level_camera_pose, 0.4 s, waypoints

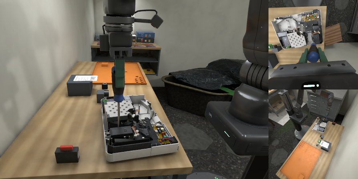R -32 153 398, 1 100 0, 17 0 -99, 33. Camera 379, 2 41 91, 100 -5 0
R492538349501600500517500401033

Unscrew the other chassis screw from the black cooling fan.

R492537349501600500517500401000
